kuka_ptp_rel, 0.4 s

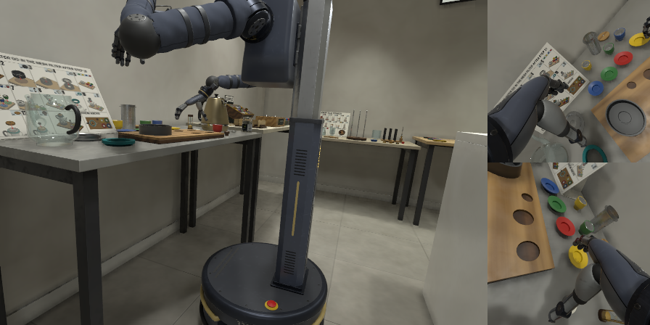R joints 55 62 -76 114 59 -45 14, 489 -196 869, 1 0 -100, 75 66 1, 96, tips 15 -27 114, 21 120 115, 4 121 116, -13 122 113, -28 116 93. L joints 48 52 -25 126 63 -96 29, 480 230 1075, 0 0 -100, -94 34 0, 96, tips 15 12 123, 21 -106 124, 4 -106 125, -13 -107 122, -28 -104 102. Torso joints 713. Base. Camera -228 1029 931, 32 -93 -19, -94 -34 7

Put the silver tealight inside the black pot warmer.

R: PTP_REL {A1 -0.42, A2 5.18, A3 -0.07, A4 -7.80, A5 16.78, A6 4.84, A7 -21.64}
L: PTP_REL {A1 -0.07, A2 0.07, A3 0.06, A4 -0.03, A5 0.04, A6 0.08, A7 -0.06}
